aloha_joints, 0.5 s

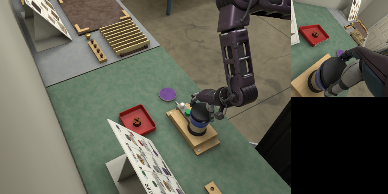R joints 111 23 -142 112 81 -79 164, 447 -190 151, 0 0 -100, 19 -98 0, 75, tips 13 -5 105, 19 82 105, 5 82 105, -8 36 47, -18 35 43. Torso joints 805. Base. Camera 871 156 861, -31 -55 -78, -87 49 0
[1.929, 0.402, -2.477, 1.956, 1.408, -1.374, 2.863, 0.93, 0.013, -0.005, 0.105, 0.019, 0.082, 0.105, 0.005, 0.082, 0.105, -0.008, 0.036, 0.047, -0.018, 0.035, 0.043, 0.805, 0.000, 0.000, 0.000]

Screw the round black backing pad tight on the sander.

[1.990, 0.462, -2.570, 2.130, 1.062, -1.248, 2.663, 1.00, 0.013, -0.009, 0.104, 0.019, 0.089, 0.104, 0.006, 0.091, 0.105, -0.008, 0.033, 0.053, -0.017, 0.032, 0.048, 0.805, 0.000, 0.000, 0.000]
